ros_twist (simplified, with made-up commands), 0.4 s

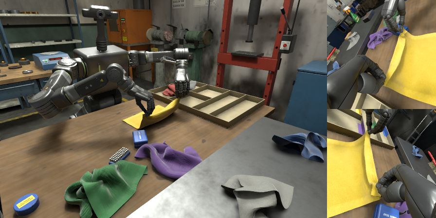R 552 -97 896, 2 3 -100, 64 77 4, 0, tips 17 51 120, 23 56 126, 3 56 126, -13 50 122, -27 52 110. L 559 125 918, 2 -3 -100, -64 77 -4, 0, tips 15 -51 120, 19 -56 125, 4 -54 124, -13 -51 122, -28 -53 109. Base. Camera 1161 -597 1272, -64 65 -42, 72 70 -2

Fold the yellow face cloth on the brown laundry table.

right_twist: {linear: {x: 0.002, y: 0.001, z: 0.000}, angular: {x: 0.00, y: 0.00, z: 0.00}}
right_gripper: {position: 0.000}
right_thumb: {thumb_x: 0.000, thumb_y: 0.000, thumb_z: 0.000}
right_index: {index_x: 0.000, index_y: 0.000, index_z: 0.000}
right_middle: {middle_x: 0.000, middle_y: 0.000, middle_z: 0.000}
right_ring: {ring_x: 0.000, ring_y: 0.000, ring_z: 0.000}
right_little: {little_x: 0.000, little_y: 0.000, little_z: 0.000}
left_twist: {linear: {x: 0.003, y: 0.001, z: -0.001}, angular: {x: 0.00, y: 0.00, z: 0.00}}
left_gripper: {position: 0.000}
left_thumb: {thumb_x: 0.000, thumb_y: 0.000, thumb_z: 0.000}
left_index: {index_x: 0.000, index_y: 0.000, index_z: 0.000}
left_middle: {middle_x: 0.000, middle_y: 0.000, middle_z: 0.000}
left_ring: {ring_x: 0.000, ring_y: 0.000, ring_z: 0.000}
left_little: {little_x: 0.000, little_y: 0.000, little_z: 0.000}
cmd_vel: {linear: {x: 0.000, y: 0.000}, angular: {z: 0.000}}
